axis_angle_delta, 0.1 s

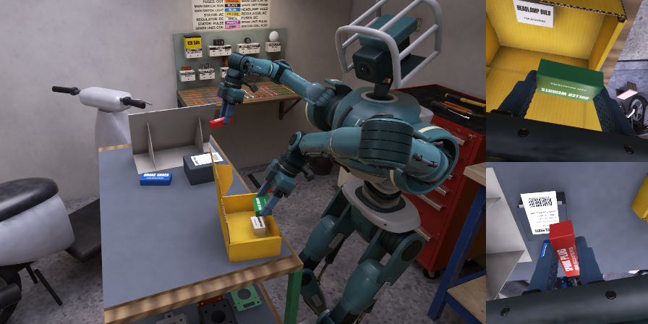R 395 -362 1118, 29 6 -96, -20 98 0, 23. L 408 43 1016, 49 -11 -87, 23 97 1, 67. Base. Camera 733 771 1596, -30 -82 -49, -94 34 1

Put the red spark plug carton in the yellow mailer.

right position: -0.5 1.6 -1.5; rotation: -0.05 0.67 -0.74 2.0; gripper: 1.8
left position: 0.9 -2.8 -1.5; rotation: -0.22 -0.67 0.71 5.0; gripper: 6.2
base: 0.0 0.0 0.0
